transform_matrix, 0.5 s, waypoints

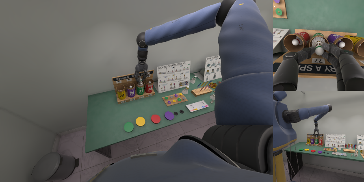R 756 -268 230, 0 2 -100, 0 100 2, 19, tips 0 -21 177, 15 20 179, -15 20 179. Base. Camera 133 -30 814, 63 -20 -75, -30 -95 0
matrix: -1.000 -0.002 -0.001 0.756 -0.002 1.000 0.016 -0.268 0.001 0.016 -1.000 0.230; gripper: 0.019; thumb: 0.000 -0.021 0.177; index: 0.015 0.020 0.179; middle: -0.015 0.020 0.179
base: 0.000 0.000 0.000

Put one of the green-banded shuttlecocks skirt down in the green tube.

matrix: -1.000 -0.002 0.001 0.756 -0.002 1.000 0.018 -0.268 -0.001 0.018 -1.000 0.205; gripper: 0.004; thumb: 0.000 -0.017 0.176; index: 0.015 0.017 0.178; middle: -0.015 0.018 0.178
base: 0.000 0.000 0.001
